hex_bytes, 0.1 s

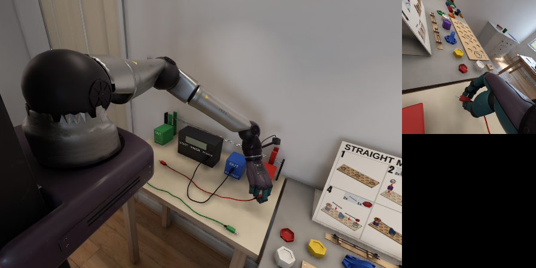R 262 525 518, 8 100 2, 25 0 -97, 7, tips 14 34 124, 24 55 126, 7 58 125, -10 42 56, -22 42 52. Base. Camera 582, 5 49 87, 100 -10 0

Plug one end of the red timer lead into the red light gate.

81F7E180681F806674FFF8008008008008008008008008008058167F77F78097EC800800800
